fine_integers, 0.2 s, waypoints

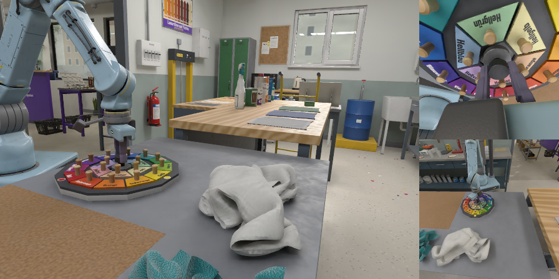R 479 -137 55, 1 0 -100, 59 -81 0, 29. Base. Camera 734 -825 268, -2 97 -23, 100 3 3
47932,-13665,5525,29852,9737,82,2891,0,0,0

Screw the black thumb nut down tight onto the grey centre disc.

47875,-13639,5325,30174,8842,11,2421,0,-9,-5
